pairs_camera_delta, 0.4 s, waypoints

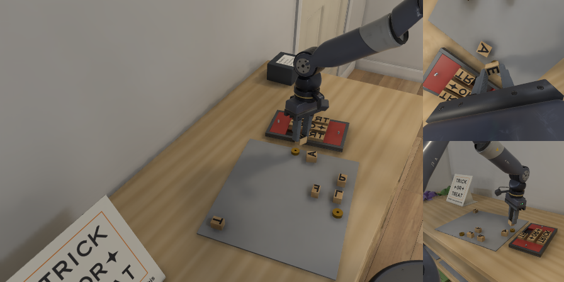R 264 -18 1066, 2 85 52, -83 31 -47, 29. Camera 1553, -7 -77 -63

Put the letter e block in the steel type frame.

position x=+24 y=-38 z=+48 rotation rx=-2.8 ry=-24.0 rz=-12.5 grip=-9
